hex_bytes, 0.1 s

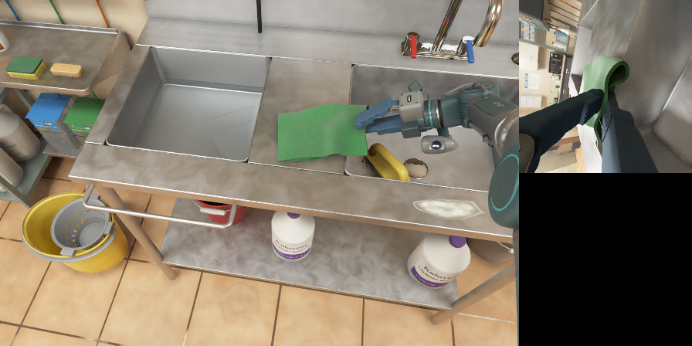R 201 720 574, -88 44 17, 43 90 -9, 5. Camera 1623, -4 85 53, 100 4 0

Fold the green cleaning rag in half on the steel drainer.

7F97887E077B8017FEFFF
